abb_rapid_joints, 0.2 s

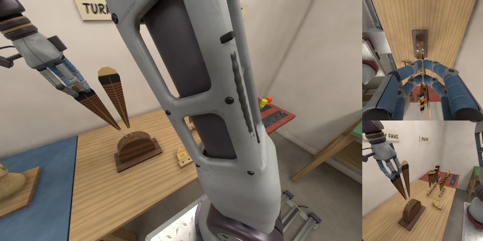R joints -33 20 78 -13 89 35, 748 246 413, 1 -26 -97, 100 0 2, 0, tips 18 -5 146, 18 6 145, -18 6 146, -18 -5 146. Torso joints 430. Base. Camera 276 147 590, 65 -38 -65, -51 -86 0
MoveAbsJ [-33.3,20.5,78.2,-12.8,88.9,34.8], vmax, fine, tool0;
g_MoveTo 0.0;
Set_thumb [18.5,-4.8,145.6];
Set_index [18.4,6.2,145.3];
Set_middle [-18.4,5.5,145.9];
Set_ring [-18.4,-5.4,146.3];
Set_torso [430.0];
Set_base [0.0,0.0,0.0];

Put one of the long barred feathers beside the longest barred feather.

MoveAbsJ [-33.2,20.5,79.4,-12.8,87.6,34.9], vmax, fine, tool0;
Set_thumb [18.4,22.7,127.0];
Set_index [18.4,-30.8,118.2];
Set_middle [-18.4,-33.6,115.0];
Set_ring [-18.4,35.4,114.5];
